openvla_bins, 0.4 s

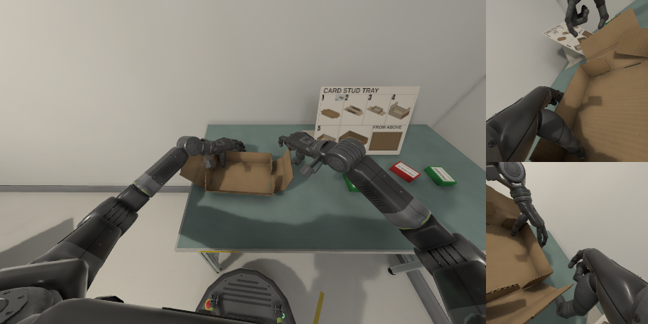R 167 -33 618, -13 32 94, -54 -82 20, 40, tips 15 9 117, 15 85 118, 6 44 74, -10 40 66, -22 39 59. L -43 -18 735, 29 48 83, -79 61 -8, 96, tips 16 11 122, 21 -107 124, 4 -106 125, -13 -107 121, -28 -104 102. Base. Head 6 46. Camera 571, -1 -66 -75

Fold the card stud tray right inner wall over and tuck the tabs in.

86 121 128 109 141 134 107 129 128 127 128 128 128 128 128 128 128 128 128 128 128 128 127 128 128 128 128 128 234 126 127 128 128 128 128 128 128 128 128 128 128 128 128 128 128 128 128 128 128
